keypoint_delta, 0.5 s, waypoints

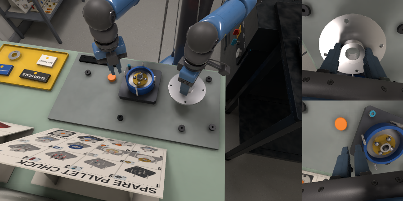R -134 534 403, 0 100 0, 95 0 31, 14. L 122 559 347, 0 100 0, -53 0 -85, 47. Base. Camera 659, -1 89 46, 100 1 0

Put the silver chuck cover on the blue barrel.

R393547545475500493527500510 L416456527506501512492501489 B500500500
